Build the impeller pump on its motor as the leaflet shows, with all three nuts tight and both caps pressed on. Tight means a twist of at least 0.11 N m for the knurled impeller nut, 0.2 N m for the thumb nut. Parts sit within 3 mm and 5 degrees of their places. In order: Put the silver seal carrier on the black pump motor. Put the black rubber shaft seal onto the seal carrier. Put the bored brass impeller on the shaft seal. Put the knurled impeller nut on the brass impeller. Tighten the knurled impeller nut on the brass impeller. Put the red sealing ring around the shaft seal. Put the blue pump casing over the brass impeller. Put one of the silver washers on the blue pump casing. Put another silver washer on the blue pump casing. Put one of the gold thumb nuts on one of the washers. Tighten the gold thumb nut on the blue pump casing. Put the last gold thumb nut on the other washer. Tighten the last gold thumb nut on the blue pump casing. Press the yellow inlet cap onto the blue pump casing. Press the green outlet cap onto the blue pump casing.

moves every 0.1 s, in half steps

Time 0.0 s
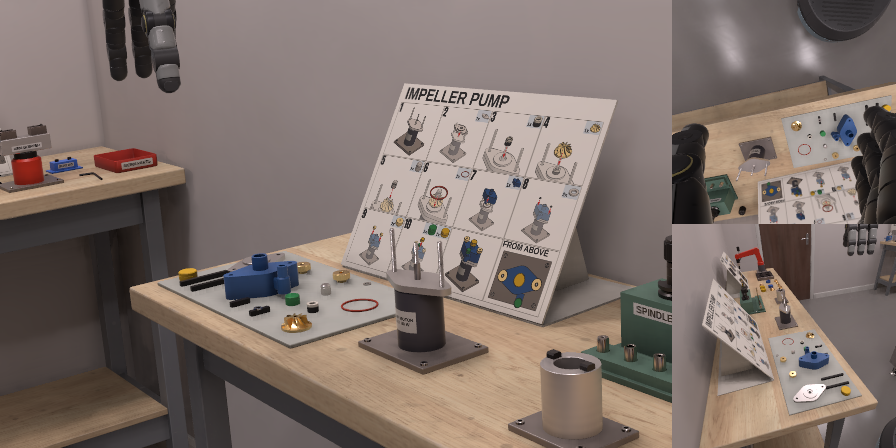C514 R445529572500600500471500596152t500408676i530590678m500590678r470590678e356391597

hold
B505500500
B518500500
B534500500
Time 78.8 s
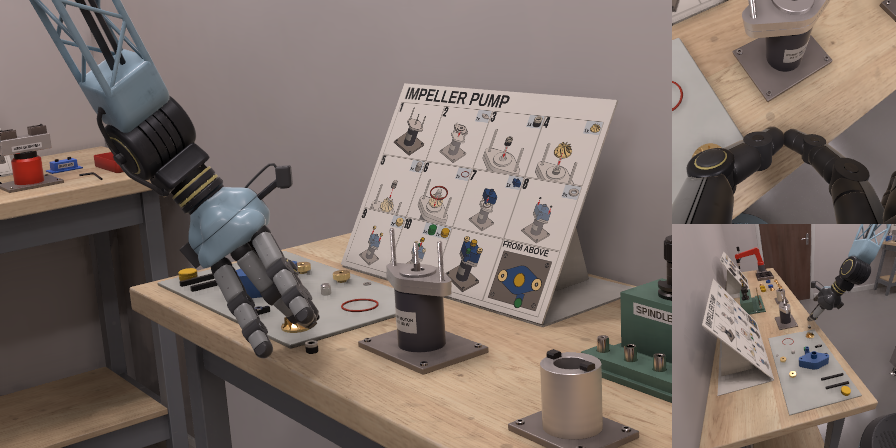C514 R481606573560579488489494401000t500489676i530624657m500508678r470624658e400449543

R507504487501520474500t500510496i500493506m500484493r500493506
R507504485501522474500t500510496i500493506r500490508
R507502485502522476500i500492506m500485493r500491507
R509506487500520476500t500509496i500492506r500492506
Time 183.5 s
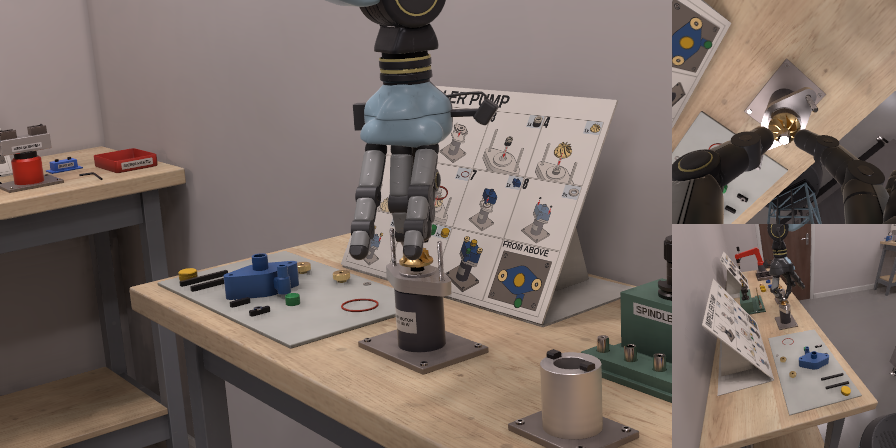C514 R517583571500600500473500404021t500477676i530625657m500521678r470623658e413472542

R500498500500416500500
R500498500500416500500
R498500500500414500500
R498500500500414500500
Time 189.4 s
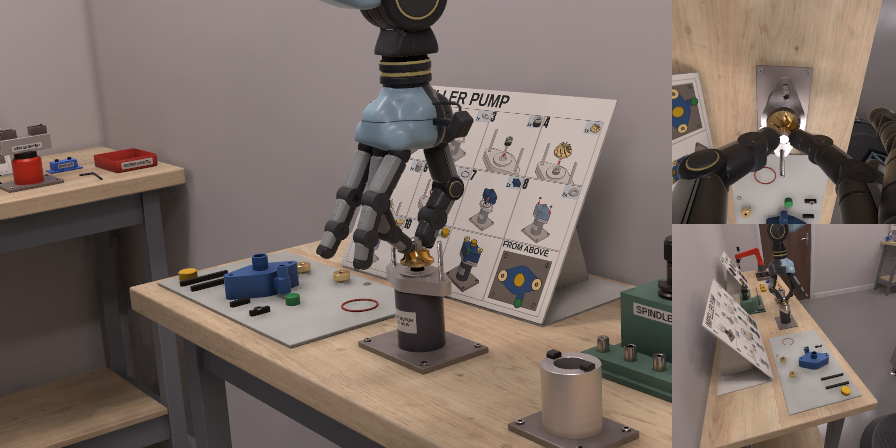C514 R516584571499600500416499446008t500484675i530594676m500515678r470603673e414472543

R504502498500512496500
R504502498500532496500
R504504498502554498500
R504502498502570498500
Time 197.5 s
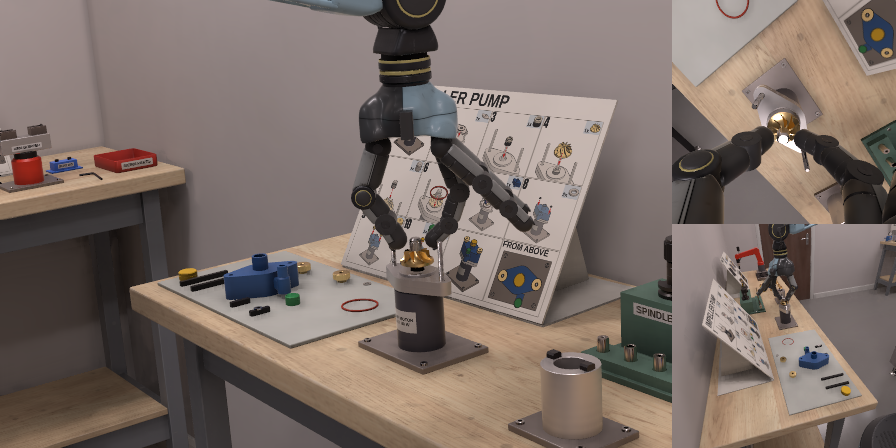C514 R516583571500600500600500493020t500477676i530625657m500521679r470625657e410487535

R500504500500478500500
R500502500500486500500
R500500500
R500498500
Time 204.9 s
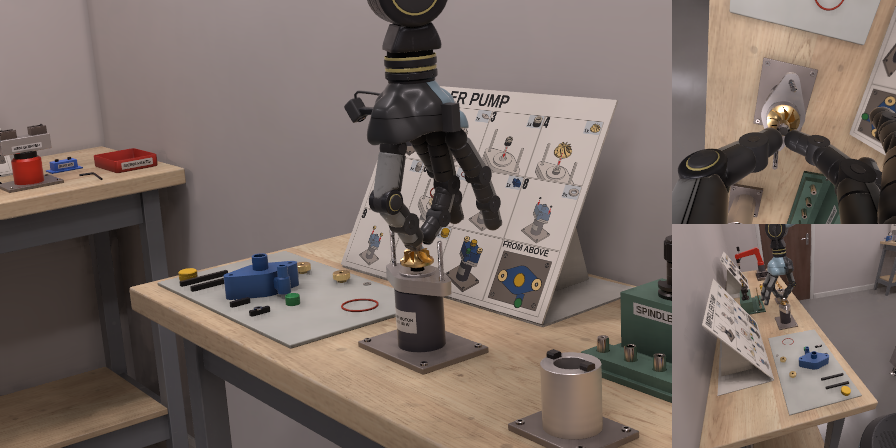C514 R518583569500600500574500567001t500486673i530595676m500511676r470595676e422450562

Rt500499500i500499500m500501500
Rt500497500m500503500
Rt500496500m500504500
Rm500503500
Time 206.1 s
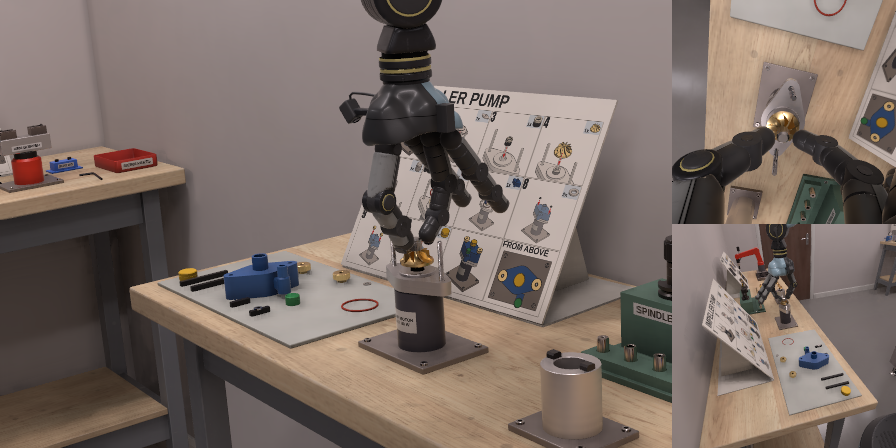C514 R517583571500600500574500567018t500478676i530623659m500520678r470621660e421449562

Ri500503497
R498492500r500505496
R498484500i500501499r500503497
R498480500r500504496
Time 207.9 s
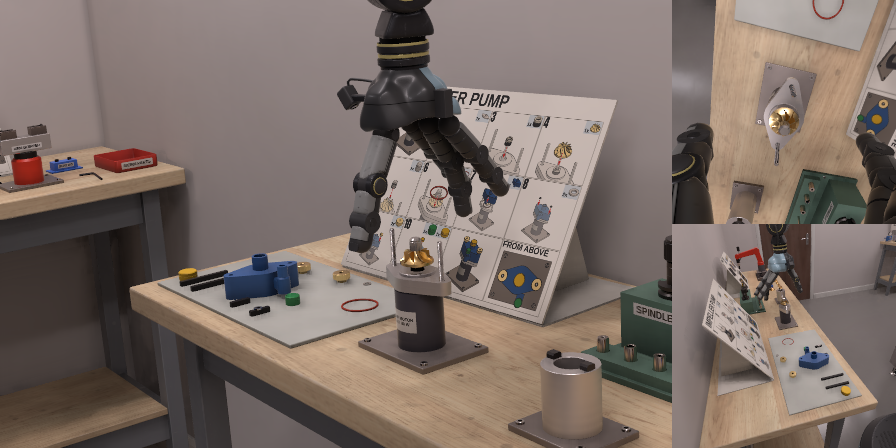C514 R516579571500600500574500567152t500411678i530625657m500590678r470625657e420446562

R500500500500498500500t500498498m500499500
R500500500500482500500t500503499m500495500
R500500500500462500500t500508500m500492500
R500500500500442500500t500509500m500490500
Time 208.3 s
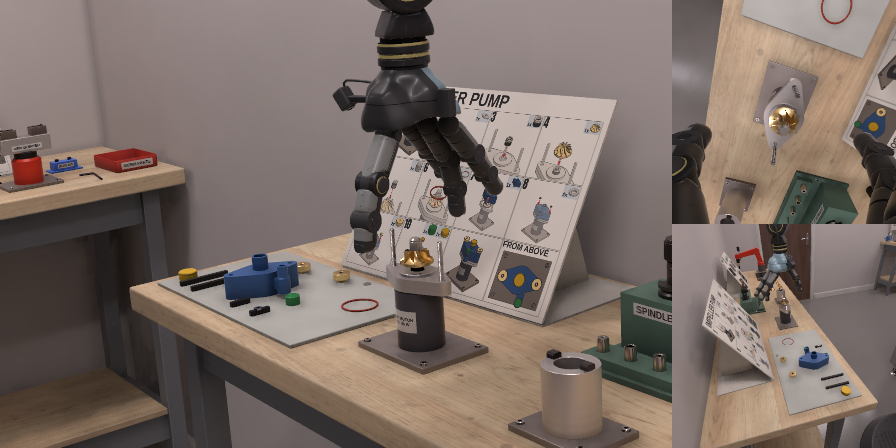C514 R516579571500600500564500577149t500412676i530625657m500585678r470625657e419447561

R500500500500428500500t500510500m500490500
R500500500500420500500t500510500m500490500
R500500500500420500500t500508500m500490500
R500498500500420500500t500506500m500489500
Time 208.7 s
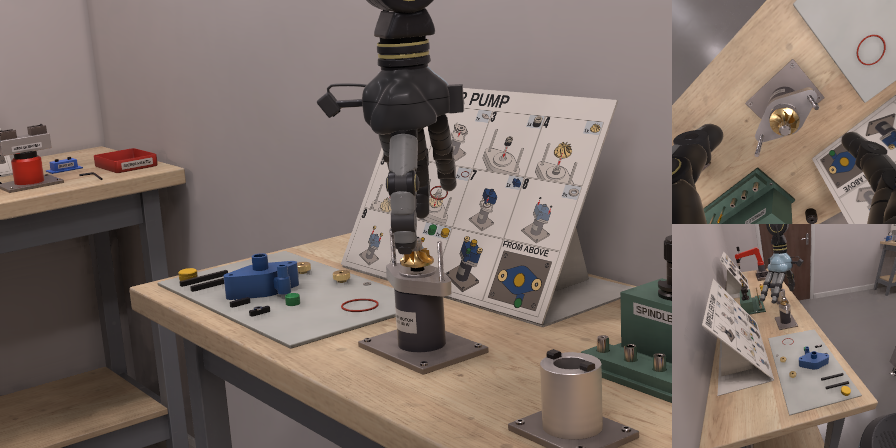C514 R516579571500600500513500599124t500424676i530625657m500571678r470625657e417451556

R500498502500420500500t500506500m500489500
R500500500500420500500t500507500m500489500e489526475
R502500500500420500500t500508500m500489500
R500500500500420500500t500508499m500489500
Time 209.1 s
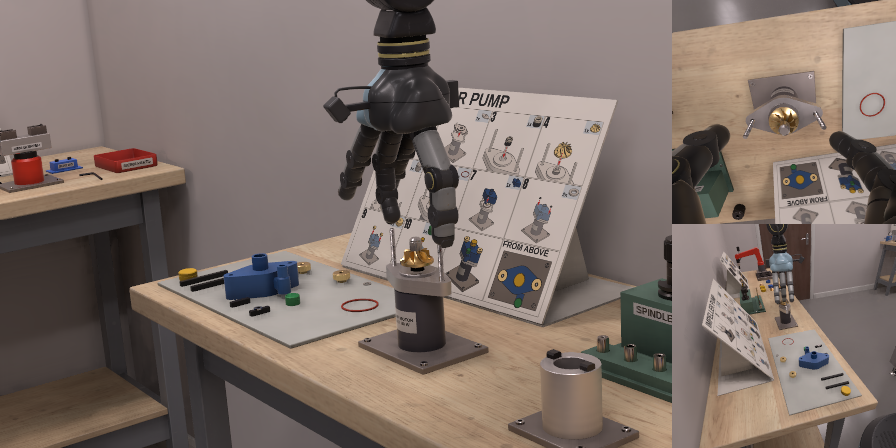C514 R516579571500600500455500589103t500431677i530625657m500558678r470625657e416457551

R500498502500420500500t500508499m500489500
R498500502500420500500t500509499m500489494
R500502500500420500500t500509500m500488489
R500502498500422500500t500510500m500489485
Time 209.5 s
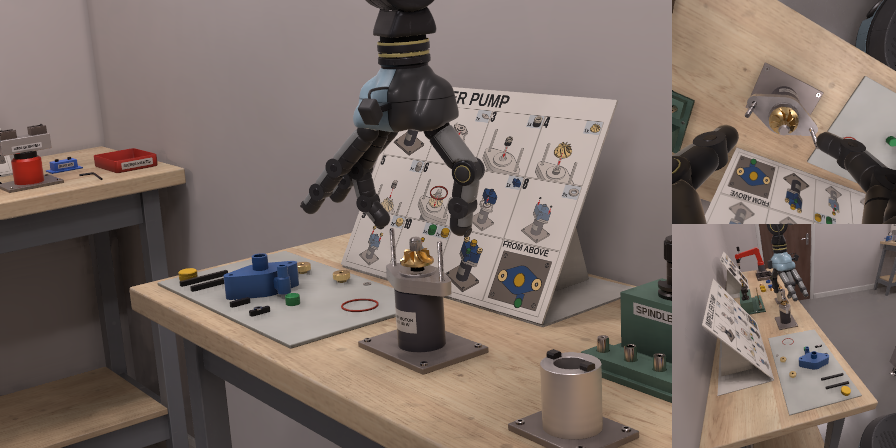C514 R516579571500600500413500549078t500441676i530625657m500542673r470625657e414461547

R500500500500422500500t500510500m500490487
R500500502500420500500t500509498m500491493
R500500500500420500500t500510492m500491497e492526481
R500500500500420498500t500511487m500490499
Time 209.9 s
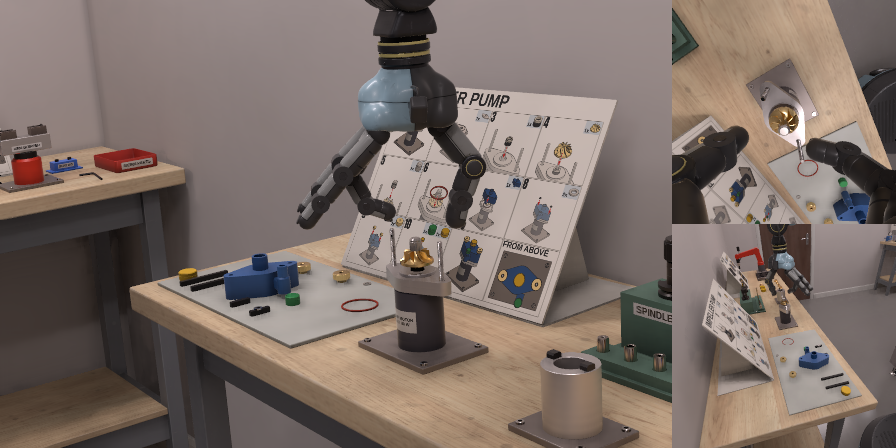C514 R517579571500600500400500492054t500453673i530625657m500530660r470625657e413466544

R500500500500420500500t500511485m500495500
R500500502500420500500t500510489m500495500
R500500502500420500500t500509494m500496500
R498500500500420500500t500507498
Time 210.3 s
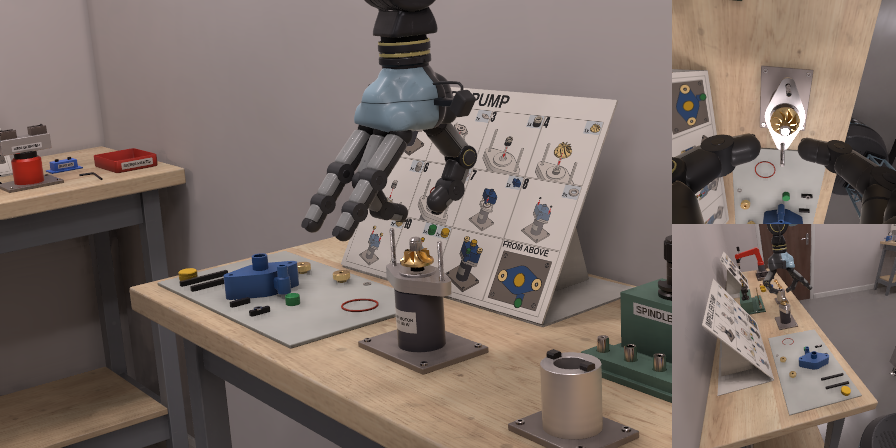C514 R517579571500600500422500437032t500467658i530625657m500523660r470625657e412470541

R498500500500422500500t500506500
R500500500500438500500t500505501
R500500500500458500500t500506501
R500498500500478500500
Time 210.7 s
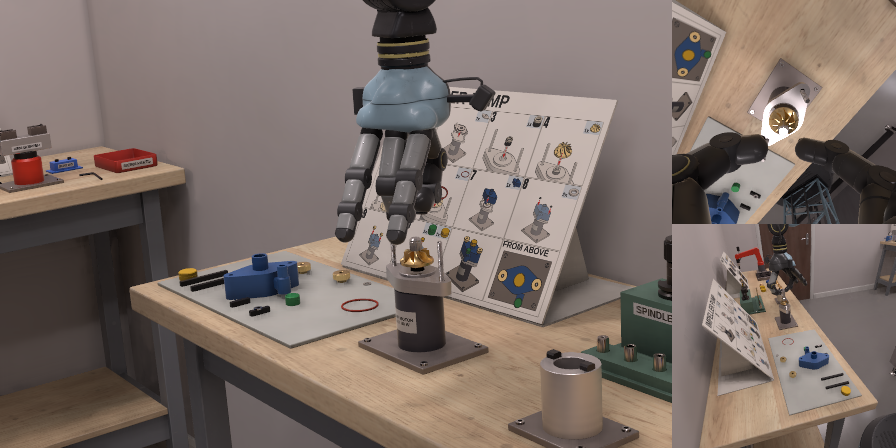C514 R516579571500600500458500409024t500473658i530625657m500521660r470625657e411473539

Rt500500499m500498500
Rt500502498i500496503m500494497r500496503
Rt500502500i500499500m500500501r500500501
Rt500502499i500499501m500498499r500499501
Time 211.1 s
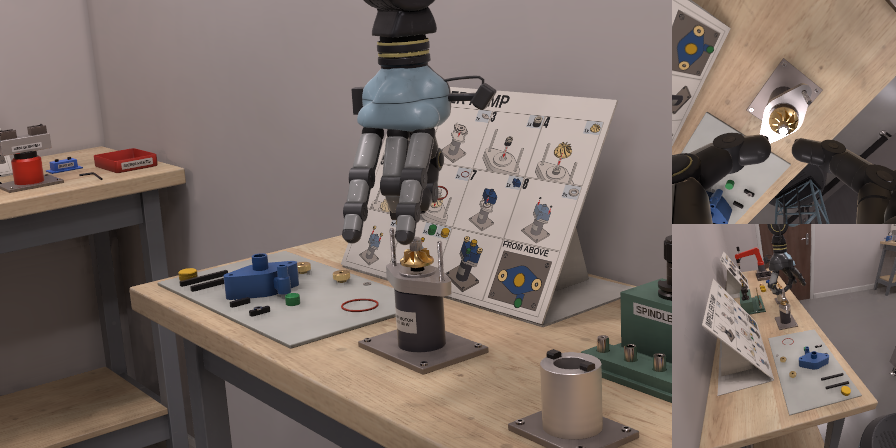C514 R516579571500600500461500408018t500476657i530622659m500518659r470622659e411474539

R500504500t500501501i500503498m500503502r500502498
R500510502m500502501
R500514502
R500516500m500501500
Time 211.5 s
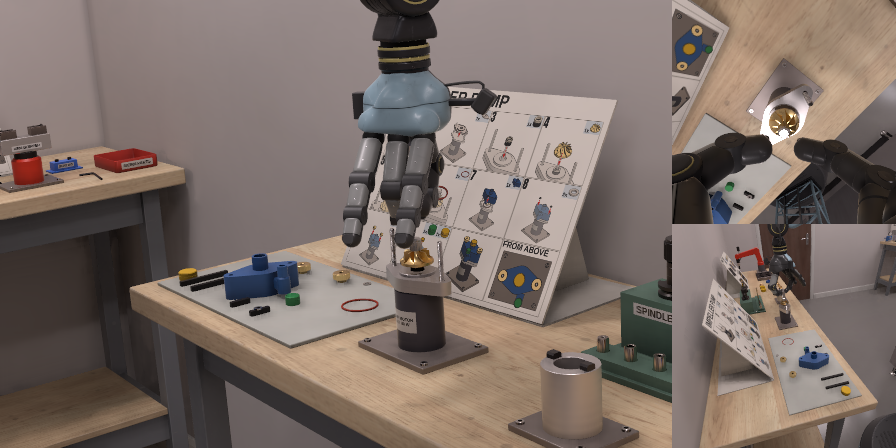C514 R517580571500600500461500408020t500477658i530625656m500520660r470624657e411475539

R498518500
R498520500e500518496
R500518500
R502516500
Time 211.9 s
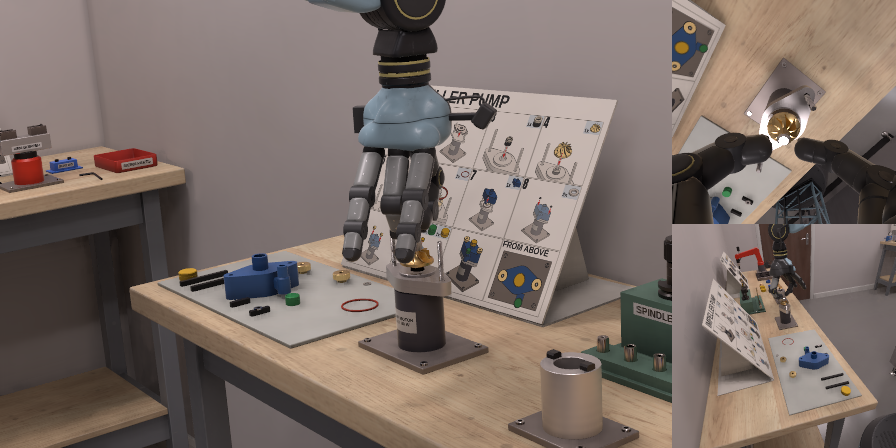C514 R516584571500600500461500408020t500477658i530625657m500520660r470624657e412478539

R500512500
R498510500
hold
R500502500
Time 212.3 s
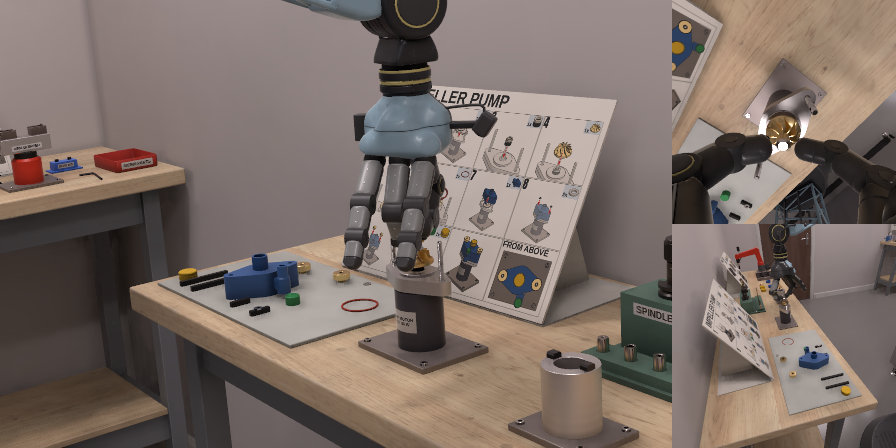C514 R516586571500600500461500408020t500477658i530625657m500520660r470624657e412479539

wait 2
Rt500502500m500498500
Rt500505500m500495500
Rt500505500m500495500
Rt500505500m500495500
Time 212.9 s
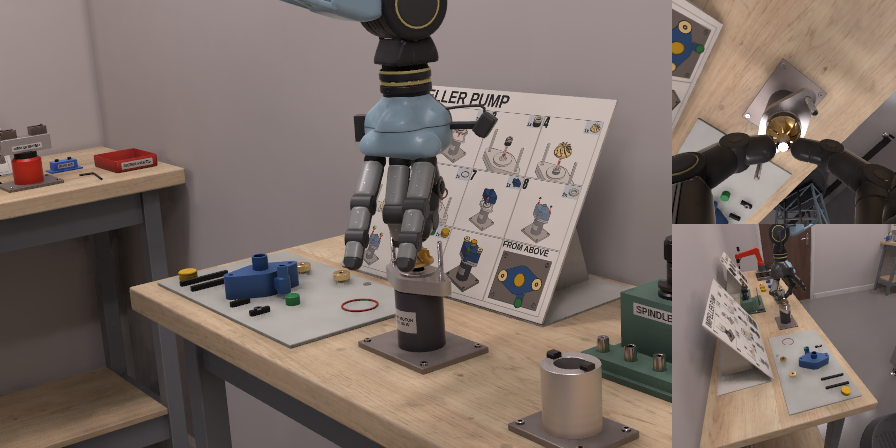C514 R516587571500600500461500408012t500481658i530625657m500516660r470624657e412479539

Rt500504500m500495500
Rt500504500m500495500
Rt500500499m500497498
Rt500501498i500498502m500495497r500498502
Rt500503498i500496503m500493497r500497503
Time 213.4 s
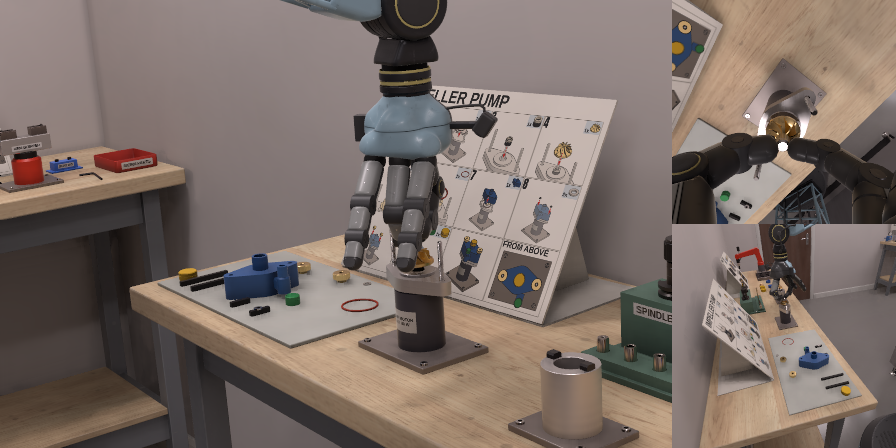C514 R516586570500600500461500408007t500482658i530624658m500513660r470624658e412479539

Ri500496503r500497503
Ri500497502m500495498r500495504
Ri500496503r500495504
hold
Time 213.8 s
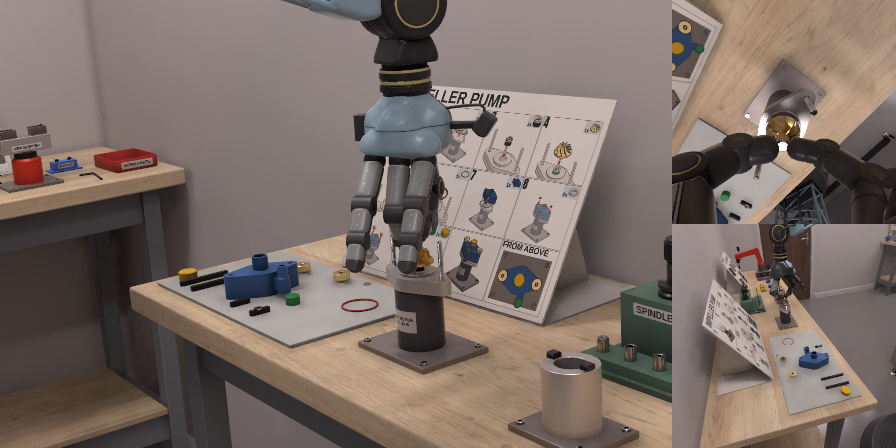C514 R516586570500600500461500408007t500483658i530619662m500513660r470618662e412479539

R500500502500502500500
R500500502500510500500
R500500500500522500500
R500500500500534500500
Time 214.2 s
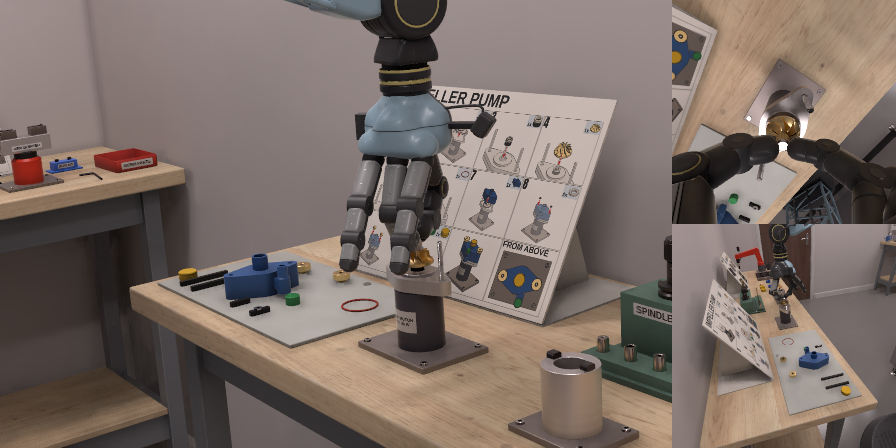C514 R516586570500600500451500413006t500483658i530617663m500513660r470617663e412478539

R500500500500542500500
R500500502500536500500
R498500502500526500500
hold
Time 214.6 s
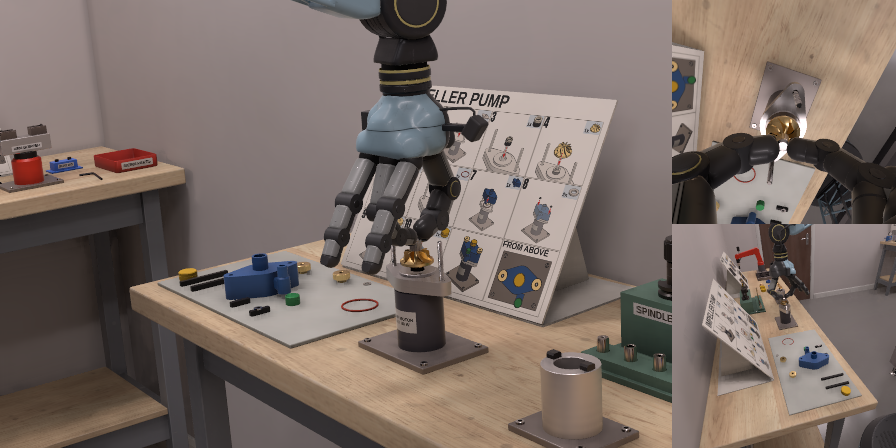C514 R516586570500600500432500427006t500483658i530617663m500513660r470617663e412476540

R500500502500504500500
hold
hold
R500502502500508500500i500499501m500495498r500499501
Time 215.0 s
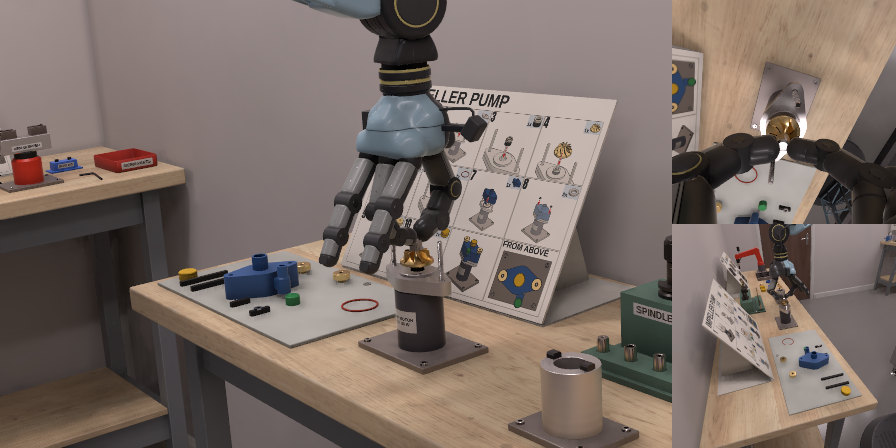C514 R516586570500600500431500428006t500484658i530617663m500513660r470617663e412476540

R498502502500516500500
R500502502500524500500
R500502502500530500500
R500502502500526500500
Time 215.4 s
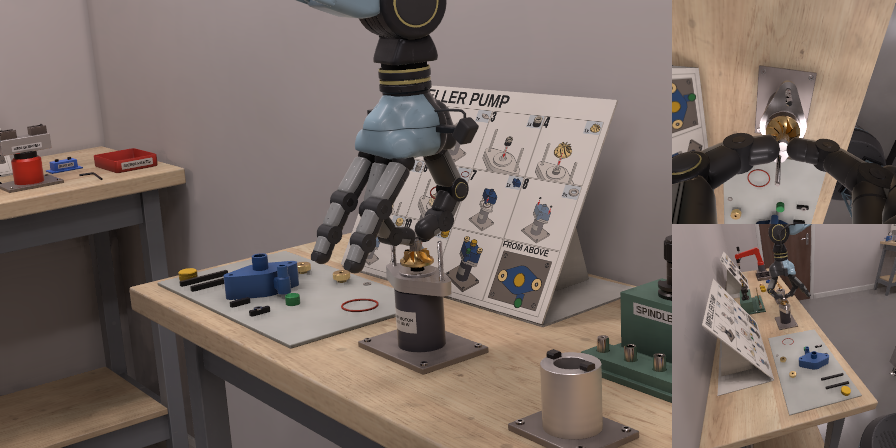C514 R516586570500600500419500442006t500483658i530617664m500513660r470616664e413475541

R500502502500518500500t500503498i500499501m500494497
Ri500498501m500493497r500498501
Rt500504498i500497502m500492496r500498502
hold
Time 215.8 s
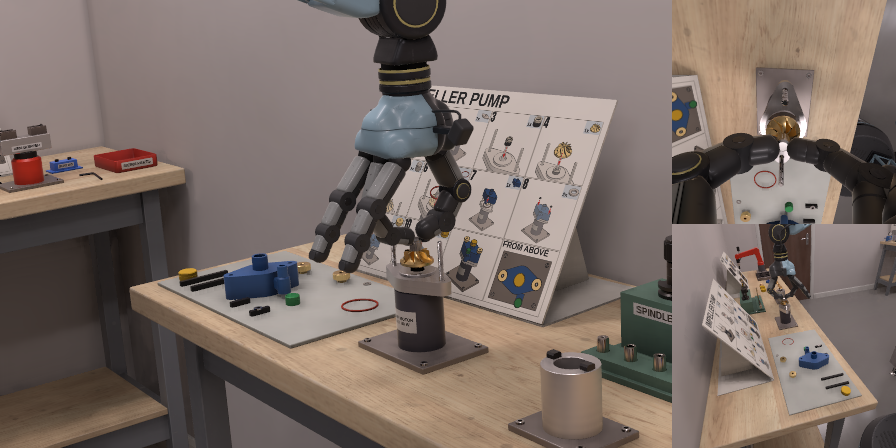C514 R516586570500600500416500446006t500483658i530614665m500513660r470615665e413474541

Rt500505497i500498502m500490495r500497502
Rt500504498m500492497r500499501
Rt500501499i500499500m500497499r500501499
Rt500499500i500501499m500501500
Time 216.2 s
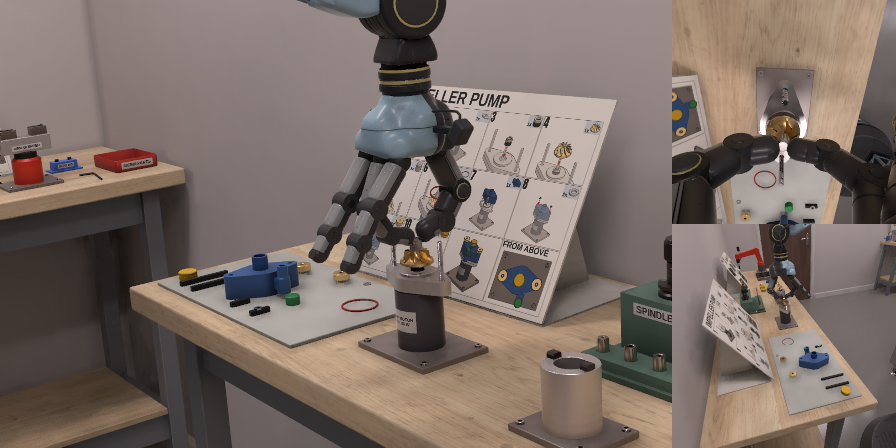C514 R516586570500600500416500446006t500483658i530612667m500513660r470614666e413474541

Rr500501499
Rt500498500m500501500r500503498
Rt500498500m500502500r500503498
Rt500496500m500504500r500505496
